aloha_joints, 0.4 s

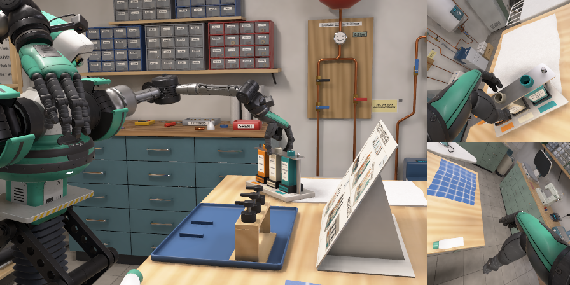R joints 115 83 -67 110 -103 103 -136, 426 -421 336, 0 0 -100, 91 -43 0, 96, tips 15 -12 123, 21 106 124, 4 106 125, -13 107 122, -28 104 102. L joints 129 74 -122 94 64 -74 70, 541 493 140, 0 0 -100, -68 -73 0, 49, tips 15 -13 125, 24 -77 125, 6 -77 125, -10 -42 58, -22 -41 52. Torso joints 255. Camera 964 -1091 435, -38 91 -16, 93 38 -2
[2.257, 1.300, -2.134, 1.642, 1.120, -1.294, 1.214, 0.51, 0.015, -0.013, 0.125, 0.024, -0.077, 0.125, 0.006, -0.077, 0.125, -0.010, -0.042, 0.058, -0.022, -0.041, 0.052, 2.006, 1.453, -1.173, 1.918, -1.795, 1.806, -2.365, 1.00, 0.015, -0.012, 0.123, 0.021, 0.106, 0.124, 0.004, 0.106, 0.125, -0.013, 0.107, 0.122, -0.028, 0.104, 0.102, 0.255]

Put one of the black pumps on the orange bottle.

[2.257, 1.300, -2.134, 1.642, 1.119, -1.294, 1.214, 0.55, 0.015, -0.012, 0.124, 0.024, -0.081, 0.125, 0.006, -0.080, 0.125, -0.010, -0.041, 0.063, -0.021, -0.040, 0.056, 2.006, 1.453, -1.173, 1.918, -1.795, 1.806, -2.365, 1.00, 0.015, -0.012, 0.123, 0.021, 0.106, 0.124, 0.004, 0.106, 0.125, -0.013, 0.107, 0.122, -0.028, 0.104, 0.102, 0.255]
